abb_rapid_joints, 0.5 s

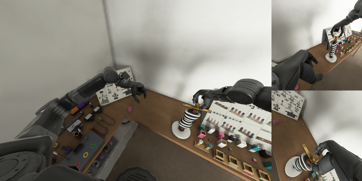R joints 109 59 -114 110 74 -50 39, 495 -242 1084, -1 -1 -100, 95 32 -1, 32, tips 15 23 124, 24 70 125, 6 70 125, -10 40 65, -21 39 59. L joints 54 45 -46 110 84 -67 31, 434 83 1107, -28 -47 -84, -86 52 0, 23, tips 15 -21 125, 15 -73 126, 6 -43 74, -10 -40 66, -21 -39 60. Torso joints 396. Base. Head 15 42. Camera 73 21 1495, 72 20 -66, 26 -97 0
T_ROB_R: MoveAbsJ [109.5,59.1,-114.0,109.6,74.3,-49.6,39.2], vmax, fine, tool0;
T_ROB_R: g_MoveTo 32.3;
T_ROB_R: Set_thumb [14.5,23.1,123.8];
T_ROB_R: Set_index [23.8,70.5,125.0];
T_ROB_R: Set_middle [6.2,70.3,125.0];
T_ROB_R: Set_ring [-9.8,40.2,64.6];
T_ROB_R: Set_little [-21.1,39.2,58.6];
T_ROB_L: MoveAbsJ [54.5,45.2,-45.6,109.9,84.1,-67.1,31.5], vmax, fine, tool0;
T_ROB_L: g_MoveTo 22.6;
T_ROB_L: Set_thumb [15.3,-20.6,124.8];
T_ROB_L: Set_index [15.0,-73.0,125.6];
T_ROB_L: Set_middle [6.4,-43.3,74.2];
T_ROB_L: Set_ring [-10.0,-40.3,66.0];
T_ROB_L: Set_little [-21.0,-38.8,59.6];
Set_torso [395.5];
Set_base [0.0,0.0,0.0];
Set_head [15.1,41.5];

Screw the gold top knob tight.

T_ROB_R: MoveAbsJ [94.4,58.6,-96.0,92.5,112.7,-55.9,-35.6], vmax, fine, tool0;
T_ROB_R: g_MoveTo 32.0;
T_ROB_R: Set_thumb [15.2,23.1,123.6];
T_ROB_R: Set_index [23.8,70.6,124.9];
T_ROB_R: Set_middle [6.2,70.3,124.9];
T_ROB_R: Set_ring [-9.8,40.4,65.8];
T_ROB_R: Set_little [-21.1,39.2,59.6];
T_ROB_L: MoveAbsJ [54.2,45.2,-45.7,109.9,83.9,-66.8,31.3], vmax, fine, tool0;
T_ROB_L: Set_thumb [15.4,-20.1,124.8];
T_ROB_L: Set_index [15.0,-72.4,125.6];
T_ROB_L: Set_middle [6.4,-43.4,74.5];
T_ROB_L: Set_ring [-10.0,-40.2,65.6];
T_ROB_L: Set_little [-20.7,-38.7,59.7];
Set_torso [398.1];
Set_head [15.2,41.5];
